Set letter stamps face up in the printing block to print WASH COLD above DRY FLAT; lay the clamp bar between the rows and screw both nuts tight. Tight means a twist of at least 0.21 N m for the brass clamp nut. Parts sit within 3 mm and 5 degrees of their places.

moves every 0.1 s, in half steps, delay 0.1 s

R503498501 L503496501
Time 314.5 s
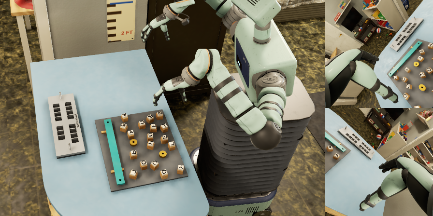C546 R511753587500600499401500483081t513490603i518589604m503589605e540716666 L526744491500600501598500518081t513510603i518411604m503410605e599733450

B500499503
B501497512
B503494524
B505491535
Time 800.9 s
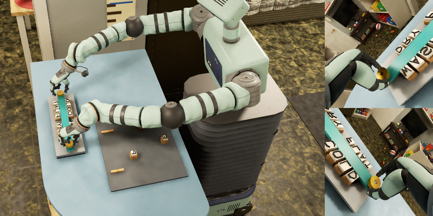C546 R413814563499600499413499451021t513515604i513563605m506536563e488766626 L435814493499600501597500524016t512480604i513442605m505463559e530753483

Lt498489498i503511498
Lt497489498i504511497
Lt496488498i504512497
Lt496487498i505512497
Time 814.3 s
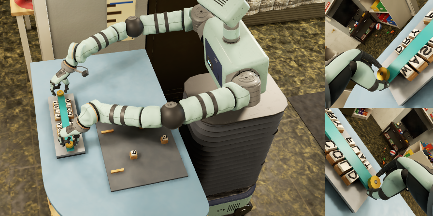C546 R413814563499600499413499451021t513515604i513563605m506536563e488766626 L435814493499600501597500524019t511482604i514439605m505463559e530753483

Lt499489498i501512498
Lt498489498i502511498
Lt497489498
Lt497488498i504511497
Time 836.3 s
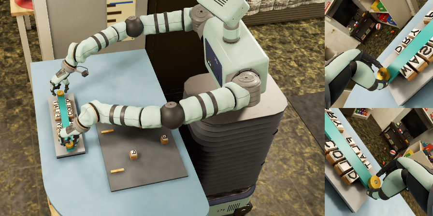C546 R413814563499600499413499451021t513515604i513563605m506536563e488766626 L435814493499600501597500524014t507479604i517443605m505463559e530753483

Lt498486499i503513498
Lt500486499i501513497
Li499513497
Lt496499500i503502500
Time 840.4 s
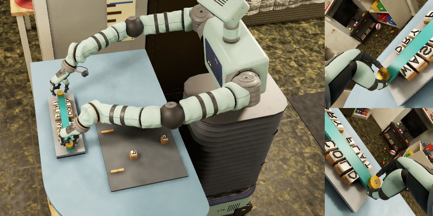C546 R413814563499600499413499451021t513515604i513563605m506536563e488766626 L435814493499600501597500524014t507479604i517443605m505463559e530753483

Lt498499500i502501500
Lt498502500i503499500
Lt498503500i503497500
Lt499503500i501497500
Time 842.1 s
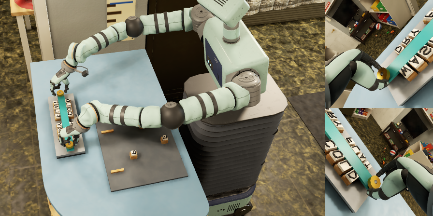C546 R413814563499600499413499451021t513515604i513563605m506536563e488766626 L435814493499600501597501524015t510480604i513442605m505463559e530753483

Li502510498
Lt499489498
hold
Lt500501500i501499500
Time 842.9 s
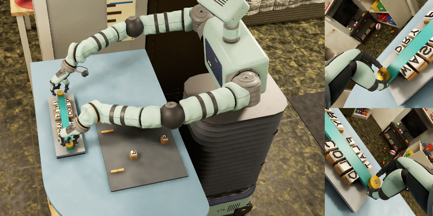C546 R413814563499600499413499451021t513515604i513563605m506536563e488766626 L435814493499600501597500524019t508482604i516439606m505463559e530753483

Lt503501500i497499500
Lt503500500i497501500
Lt502496499i499504499
Lt501491499i500509499
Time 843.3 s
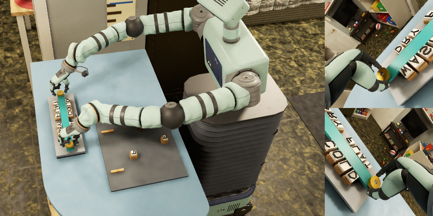C546 R413814563499600499413499451021t513515604i513563605m506536563e488766626 L435814493499600501597500524021t511484604i513438606m505463559e530753483

Lt501487498i501512498
Lt498489498i501511498
hold
Lt499490498
hold
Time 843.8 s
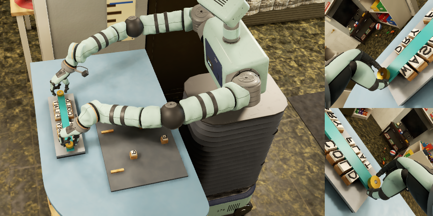C546 R413814563499600499413499451021t513515604i513563605m506536563e488766626 L435814493499600501597500524015t511480604i513442605m505463559e530753483

Li502510498
Lt499490498
hold
hold
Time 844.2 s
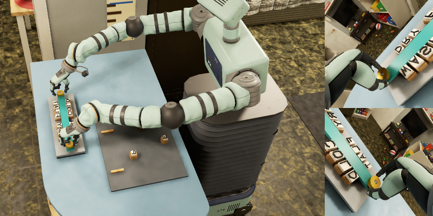C546 R413814563499600499413499451021t513515604i513563605m506536563e488766626 L435814493499600501597500524015t511480604i513442605m505463559e530753483

hold
Lt502490498i501509498
Lt501496499i500504499
Lt500502500i500497500
Lt500504500i500496500
hold
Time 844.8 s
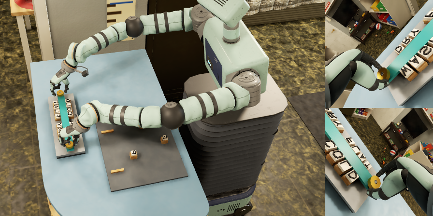C546 R413814563499600499413499451021t513515604i513563605m506536563e488766626 L435814493499600501597500524016t511481604i514441605m505463559e530753483

Lt501502500i499498500
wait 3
Lt501501500m500501503
Li500499500m500501504
Lt501498500i500503500
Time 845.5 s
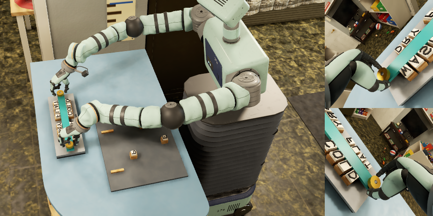C546 R413814563499600499413499451021t513515604i513563605m506536563e488766626 L435814493499600501597500524020t511483604i513438605m505463559e530753483

Lt501495500i500505500
hold
Lt500496500i500505500
Lt500499500i500503499
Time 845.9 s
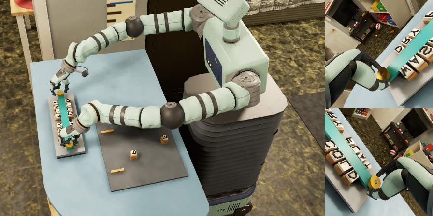C546 R413814563499600499413499451021t513515604i513563605m506536563e488766626 L435814493499600501597500524016t512481604i513441606m506464562e530753483

Lt501494499i501507498m500500498
L504498501t501490498i501511497m500500497
hold
Lt501489498i502511498m500500497
Lm500500497
hold
Li501511497m500500497
hold
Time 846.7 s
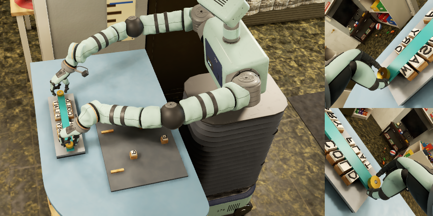C546 R413814563499600499413499451021t513515604i513563605m506536563e488766626 L435814493499600501597500524014t513480604i513442606m506464557e530753483

hold
Lm500500498
hold
hold
Lm500499498
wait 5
Lt501493499i501506499m500500501
Lt500504500i500496500m500500502
Lt500505500i500495500
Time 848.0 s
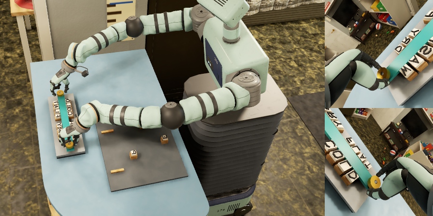C546 R413814563499600499413499451021t513515604i513563605m506536563e488766626 L435814493499600501597500524015t513480604i513442605m506462553e530753483

Li499496500m500500502
Lt501502500m500500502
Lt502501500
Lt502499500i500501500m500500502
Lt501495499i500505499
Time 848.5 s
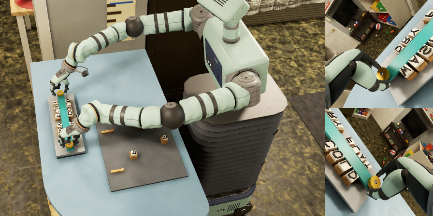C546 R413814563499600499413499451021t513515604i513563605m506536563e488766626 L435814493499600501597500524022t514484604i512438605m506463556e530753483

Lt500488498i501512498
Lt500485497i502515497m500500501
Lt497487498i502514498
hold
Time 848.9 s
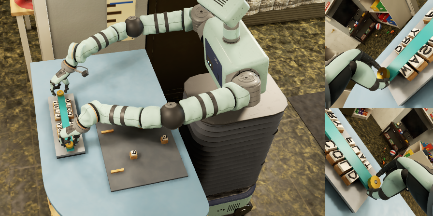C546 R413814563499600499413499451021t513515604i513563605m506536563e488766626 L435814493499600501597500524015t514480604i512442605m506463557e530753483

Lt496487498i503513497
Lt496486497i505514496m500500501
Lt496485497i506514496
Lt496484497i505515496
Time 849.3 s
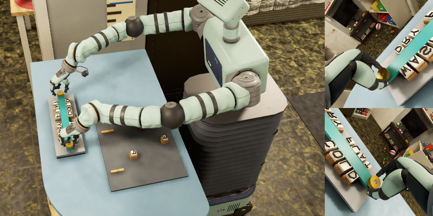C546 R413814563499600499413499451021t513515604i513563605m506536563e488766626 L435814493499600501597501524014t509480605i516443606m506463558e530753483

Lt497483498i503515496
Lt499483498i501516496
Lt501483498
Lt496498500i503503500
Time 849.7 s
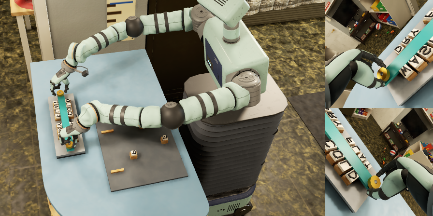C546 R413814563499600499413499451021t513515604i513563605m506536563e488766626 L435814493499600501597500524008t501475604i525447606m506463558e530753483

Lt495501500i503499500
Lt495502500i503498500
Lt500505500i500496500
Lt508508500i493493500
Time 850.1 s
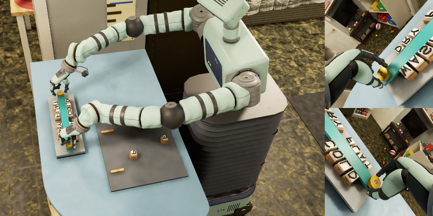C546 R413814563499600499413499451021t513515604i513563605m506536563e488766626 L435814493499600501597500524009t495476604i529446606m506463558e530753483

Lt516508500i486492500
Lt517507500i485494500
Lt512501499i490500499
Lt506493499i496508499
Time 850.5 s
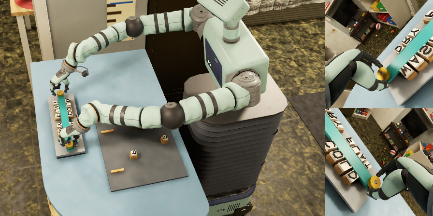C546 R413814563499600499413499451021t513515604i513563605m506536563e488766626 L435814493499600501597500524020t511483605i515438606m506463558e530753483

Lt502486497i500514497
Lt498486497i502515497
Lt497487497
Lt497487497
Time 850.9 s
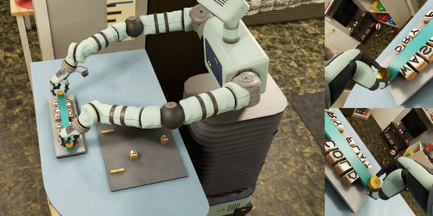C546 R413814563499600499413499451021t513515604i513563605m506536563e488766626 L435814493499600501597500524015t513480604i513442605m506463558e530753483

Lt496486497i503513496
Lt496485497i504514496
Lt496484497i505515496
Lt497483498i505515496
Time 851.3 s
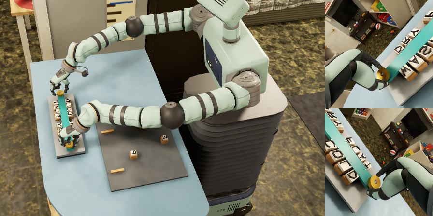C546 R413814563499600499413499451021t513515604i513563605m506536563e488766626 L435814493499600501597500524014t508479604i516443605m506463558e530753483

Lt498483498i503516496
Lt500483498i500516496
Lt495496500i503504500
Lt495500500i503501500
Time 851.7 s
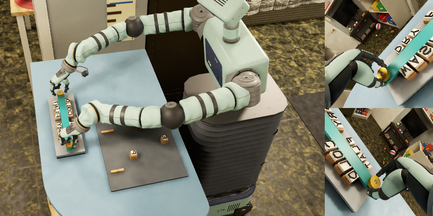C546 R413814563499600499413499451021t513515604i513563605m506536563e488766626 L435814493499600501597500524006t500474604i526447605m506463558e530753483

Lt495502500i503498500
Lt498503500i501497500
Lt505507500i496494500
Lt512509500i488492500
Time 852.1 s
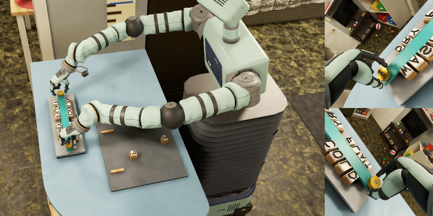C546 R413814562499600499413499451021t513515604i513563605m506536563e488766626 L435814493499600501597500524010t495476604i529445606m506463558e530753483

Lt517508500i484493500
Lt514503499i487497499
Lt509496499i494505499
Lt503488498i499512498
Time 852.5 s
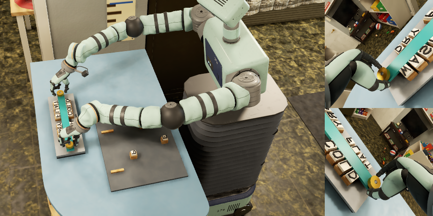C546 R413814563499600499413499451021t513515604i513563605m506536563e488766626 L435814493499600501597500524020t512483605i513439605m506463558e530753483

Lt501485497i502515497
Lt497487497i502514497
hold
Lt496487497i503513497
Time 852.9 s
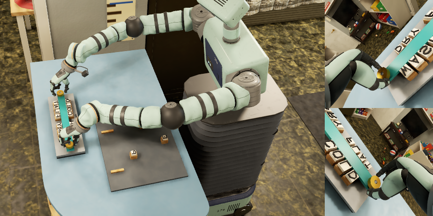C546 R413814563499600499413499451021t513515604i513563605m506536563e488766626 L435814493499600501597500524015t513480604i513442605m506463558e530753483

Lt496486497i505514496
Lt495485497i505514496
Lt496484498i505515496
Lt497483498i502515496
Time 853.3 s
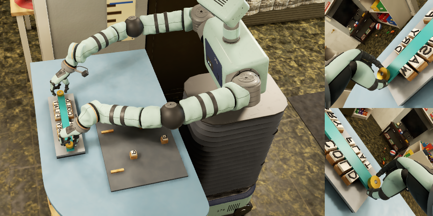C546 R413814563499600499413499451021t513515604i513563605m506536563e488766626 L435814493499600501597501524013t507479604i518443605m506463558e530753483

Lt499483498i501516496
Lt501483498
Lt494497500i504503500
Lt493500499i504500500
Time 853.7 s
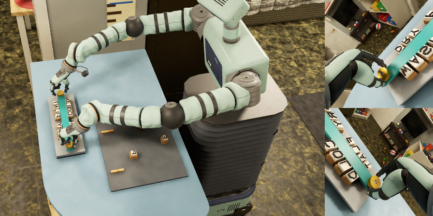C546 R413814563499600499413499451021t513515604i513563605m506536563e488766626 L435814493499600501597500524008t501475605i526447606m506463558e530753483

Lt495502499i504499500
Lt501505500i499495500
Lt509508500i491492500
Lt516508500i485492500
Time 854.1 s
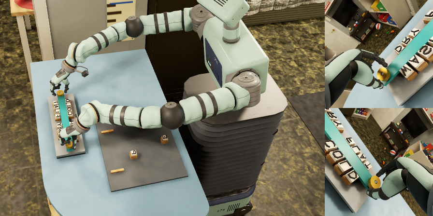C546 R413814563499600499413499451021t513515604i513563605m506536563e488766626 L435814493499600501597500524010t496476604i529446606m506463558e530753483

Lt516506500i485495500
Lt511499499i491502499
Lt505491498i497510498
Lt502485497i501515497
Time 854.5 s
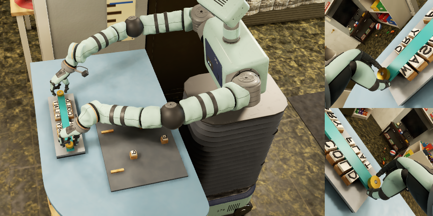C546 R413814563499600499413499451021t513515604i513563605m506536563e488766626 L435814493499600501597500524019t513482605i513440605m506463558e530753483

Lt498486497i502514497
Lt497487497
Lt496487497i503513497
Lt496486497i504514496
Lt496485497i505514496
Lt495484497i505515496
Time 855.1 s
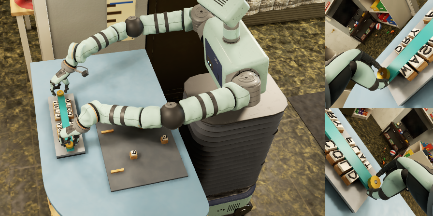C546 R413814563499600499413499451021t513515604i513563605m506536563e488766626 L435814493499600501597500524015t512480604i514442605m506463558e530753483

Lt495483497i504515496
Lt495482498i502516496
L504498499i500516496
Lt499486498i499512497
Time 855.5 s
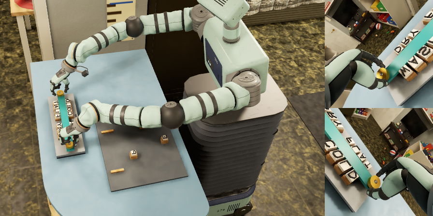C546 R413814563499600499413499451021t513515604i513563605m506536563e488766626 L435814494499600501597500524012t508479605i523446605m506463558e529753484

Lt495490499i500505499
Lt490496498i503498500
Lt489498498i504496501
Lt495502498i501494500
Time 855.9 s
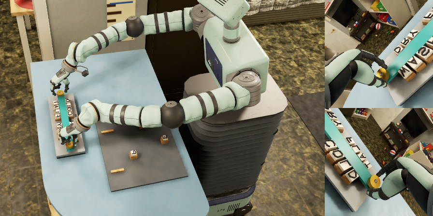C546 R413814563499600499413499451021t513515604i513563605m506536563e489766625 L435814494499600501597500524009t502477606i527449605m506463558e529754484

Lt505506499i494492500
Lt513508500i487492500
Lt515507500i486494500
Lt499499500i501500500
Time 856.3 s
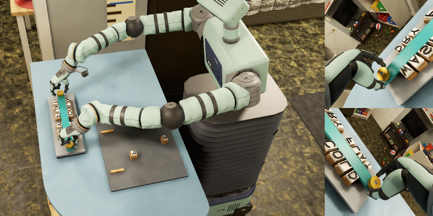C546 R413814562499600499413499451021t513515604i513563605m506536563e488766626 L435815493499600501597500524016t502480605i523441605m506463558e530754483

Lt504501500i498499500m500501503
Lt504501500i497499500m500501504
Rt500501500i500498500 Li494498500
Rt500505500i500495500
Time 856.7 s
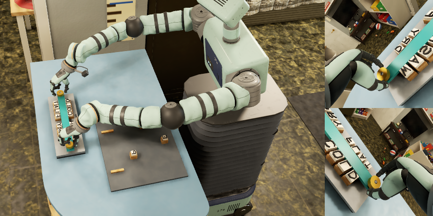C546 R413814563499600499413499451021t513515604i513563605m506536563e488766626 L435814493499600501597500524019t509483605i517438606m506464560e530754483

Ri500495500 Li498499500
Ri500495500
Rt500501500 Li499500500
Rt500503500i500495499m500500499
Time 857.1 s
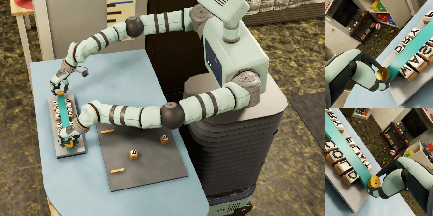C546 R413814563499600499413499451016t513519604i513558606m506536562e488766626 L435814493499600501597500524021t513484605i513437606m506464562e530754483

Rt501509498i501490497m500500498
Rt501513497i502486496m500500497
hold
Rt501514497i502486497m500500497
Rt501513497m500500497
Ri501486496
Rm500500497
hold
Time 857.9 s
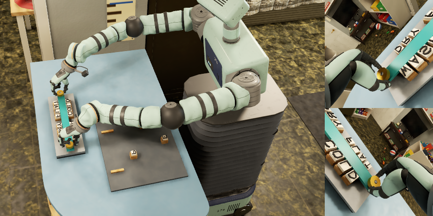C546 R413814562499600499413499451014t513520604i513557605m506536557e488766626 L435814493499600501597500524021t513484605i513437606m506464562e530753483

hold
Rm500500498
hold
hold
Rm500501498
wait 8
Rt501510498i502490498m500500501
Rt500497500i500503500m500500502
Rt499495500i501505500
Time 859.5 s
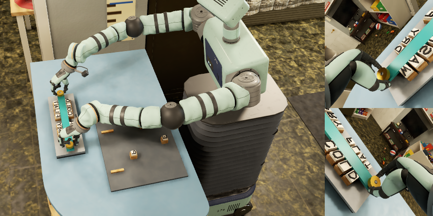C546 R413814562499600499413499451015t513520604i513558605m506537553e488766626 L435814493499600501597500524021t513484605i513437606m506464562e530754483

R504496501t494496500i505503500m500500502
Rt488500500i512499500m500500502
Rt485506500i515494500
Rt488508500i512492500m500500502
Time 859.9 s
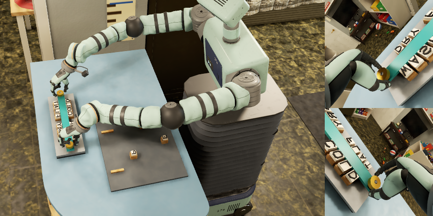C546 R413814563499600499413499451020t505517605i520560606m506537555e488766626 L435814493499600501597500524021t513484605i513437606m506464562e530754483

Rt496510500i504491499
Rt505513500i496488498
Rt511515499i492485496m500500501
Rt513510499i493489496
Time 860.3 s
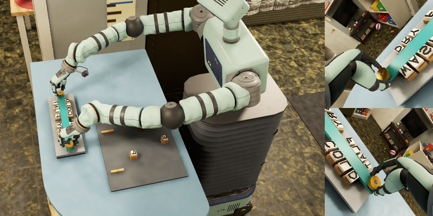C546 R413814562499600499413499451006t498525605i528551605m506537557e488766626 L435814493499600501597500524021t513484605i513437606m506464562e530754483

Ri493489496
Rt512509499i492490496
Rt513510498
Rt513511497i492489495
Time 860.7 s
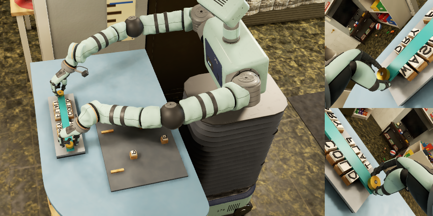C546 R413814562499600499413499451007t501525605i525552606m506537558e488766626 L435815493499600501597500524021t513484605i513437606m506464562e530754483

Rt514512496i493489495m500500501
Ri493488495
Rt513514496i494487495
R505494503t512515496
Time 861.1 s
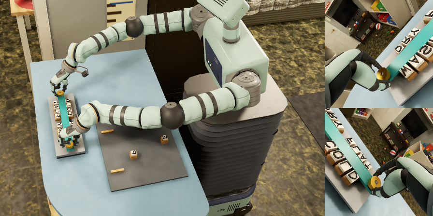C546 R413814562499600499413499451012t505522604i518556605m506537558e488766626 L435815493499600501597500524021t513484605i513437606m506464562e530754483

Rt507499500i496501500
Rt505496500i497504500
Rt504495500i498505500
Rt499497500i503503500
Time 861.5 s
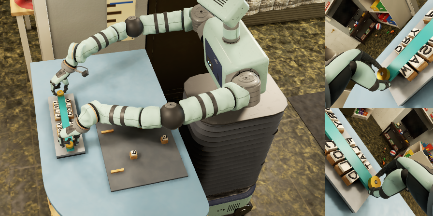C546 R413814562499600499413499451017t511518605i513560606m506537558e488766626 L435814493499600501597500524021t513484605i513437606m506464562e530753483

Rt491500500i509500500
Rt485504500i514495500
Rt485507500i514493500
Rt492509499i508492499
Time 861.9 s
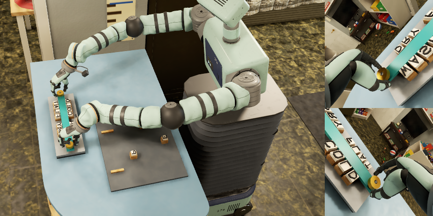C546 R413814563499600499413499451018t501518605i523559606m506537558e488766626 L435815493499600501597500524021t513484605i513437606m506464562e530754484

Rt502512499i499489498
Rt510515499i493485496
Rt512514499i492486496
Rt513508500i493489497
Rt513508499i493490496
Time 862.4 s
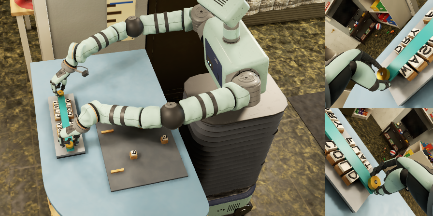C546 R413814562499600499413499451004t498527604i527551605m506537558e488766626 L435814493499600501597500524021t513484605i513437606m506464562e530754483

Rt513509498i492490495
Rt513509497i492489495
Rt514510497i492489495
Rt515511497i493489496
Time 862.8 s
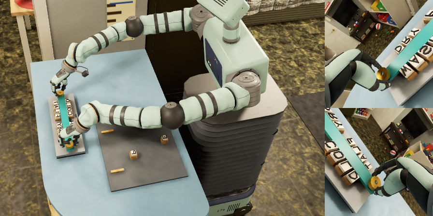C546 R413814562499600499413499450008t500525604i522553605m506537558e488766626 L435815493499600501597500524021t513484605i513437606m506464562e530754483

Rt516512497i494488496
Ri495487496
hold
Rt508496501i496503500
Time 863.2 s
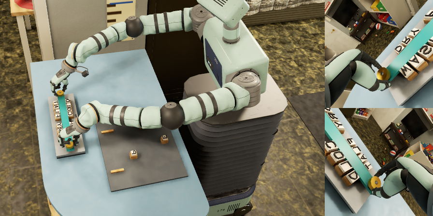C546 R413814562499600499413499450012t505522604i515557606m506537558e488766626 L435815493499600501597500524021t513484605i513437606m506464562e530753483

Rt507493500i498505499
Rt505494500i501504499
Rt496497500i507501500
Rt488502500i513497500
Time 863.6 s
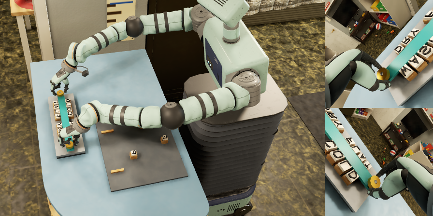C546 R413814563499600499413499451020t512517604i513561605m506537558e488766626 L435814493499600501597500524021t513484605i513437606m506464562e530753483

Rt485507500i515494500
Rt489509500i510492500
Rt497511500i502490499
Rt507514499i495487497
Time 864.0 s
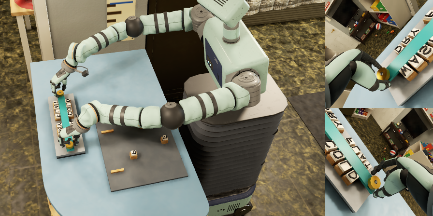C546 R413814563499600499413499451012t496522605i528555605m506537558e488766626 L435815493499600501597500524021t513484605i513437606m506464562e530754483

Rt512515499i492485496
Rt513509500i493489497
Rt512507499
Ri492490496
